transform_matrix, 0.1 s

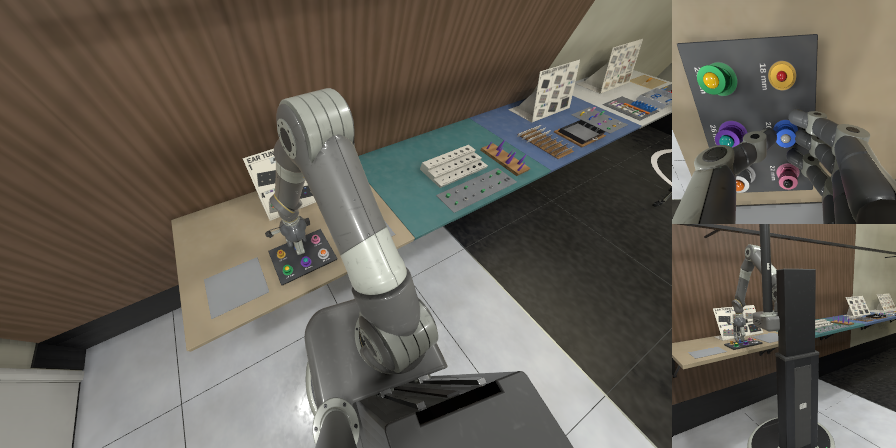R 510 160 44, 0 0 -100, 100 9 0, 23, tips 0 -22 175, 30 15 177, 0 24 178, -30 15 176. Base. Camera 10 137 871, 55 -16 -82, -28 -96 0
matrix: -0.087 0.996 -0.001 0.510 0.996 0.087 0.003 0.160 0.003 0.000 -1.000 0.044; gripper: 0.023; thumb: 0.000 -0.022 0.175; index: 0.030 0.015 0.177; middle: 0.000 0.024 0.178; ring: -0.030 0.015 0.176
base: 0.000 0.000 0.000

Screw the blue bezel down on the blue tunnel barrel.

matrix: 0.395 0.918 0.001 0.510 0.918 -0.395 0.003 0.161 0.003 0.000 -1.000 0.044; gripper: 0.008; thumb: 0.000 -0.018 0.174; index: 0.030 0.016 0.177; middle: 0.000 0.017 0.177; ring: -0.030 0.016 0.177
